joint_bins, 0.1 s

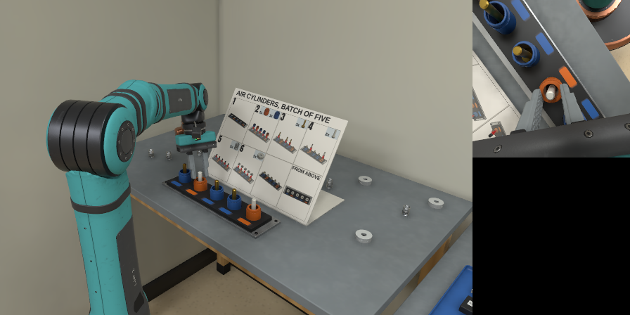R joints -56 -7 112 -9 88 -33, 352 367 69, 0 -27 -96, -100 0 0, 28. Base. Camera 12 -708 664, 35 83 -43, 92 -39 1

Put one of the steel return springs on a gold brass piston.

128 128 124 128 133 128 64 128 128 128
